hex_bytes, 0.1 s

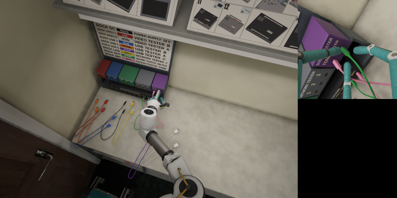R 70 937 512, 24 62 75, -19 79 -59, 28, tips 0 -20 199, 18 10 200, -18 10 199. Base. Camera 1097, 1 88 47, 100 -1 0

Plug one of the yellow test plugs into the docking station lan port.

7F07DF7AB800800800D68800800800800800800800800800800800800
